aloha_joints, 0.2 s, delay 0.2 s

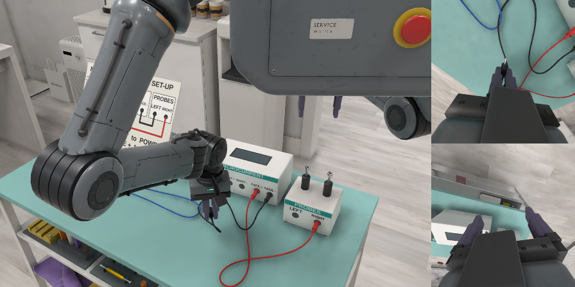R joints 17 -6 -23 81 8 -99 16, 501 -64 974, 0 0 -100, 0 -100 0, 94. L joints -46 22 -14 120 -2 -67 40, 150 235 871, 8 2 -100, 21 -98 0, 11. Torso joints 627. Base. Camera -560 128 1549, 83 10 -55, 10 -99 -4
[-0.806, 0.388, -0.253, 2.101, -0.041, -1.162, 0.702, 0.12, 0.297, -0.104, -0.399, 1.413, 0.141, -1.728, 0.272, 1.00, 0.627, 0.000, 0.000, 0.000]

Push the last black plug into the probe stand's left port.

[-0.623, 0.576, -0.677, 2.086, 0.228, -1.193, 0.559, 0.00, 0.296, -0.103, -0.398, 1.414, 0.141, -1.728, 0.271, 1.00, 0.627, 0.000, 0.000, 0.000]
